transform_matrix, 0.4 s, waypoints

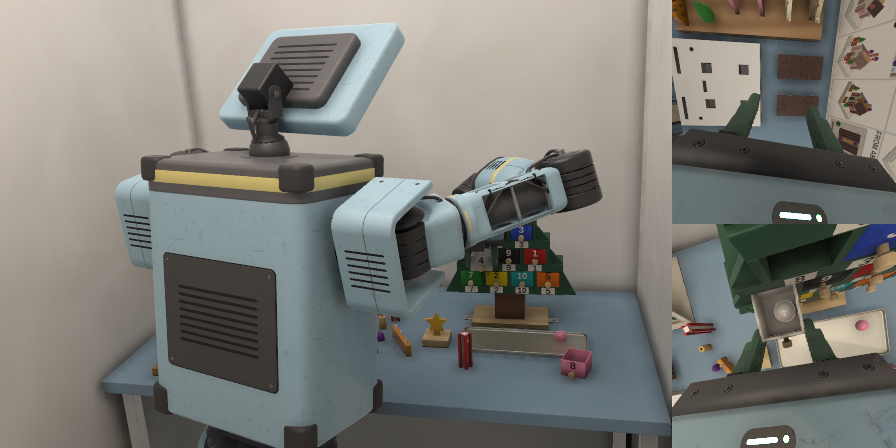R 540 -153 180, 43 13 -89, 29 -96 1, 49. L 346 234 192, -5 31 -95, 99 14 -1, 62. Base. Camera -931 -794 765, 78 55 -28, 56 -83 -8
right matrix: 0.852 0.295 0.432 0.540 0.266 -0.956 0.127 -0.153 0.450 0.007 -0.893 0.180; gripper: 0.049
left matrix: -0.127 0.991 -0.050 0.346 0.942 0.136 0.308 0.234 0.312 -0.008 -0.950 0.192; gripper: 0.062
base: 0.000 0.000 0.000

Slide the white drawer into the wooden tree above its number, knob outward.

right matrix: 0.852 0.295 0.432 0.550 0.266 -0.956 0.126 -0.151 0.450 0.007 -0.893 0.180; gripper: 0.045
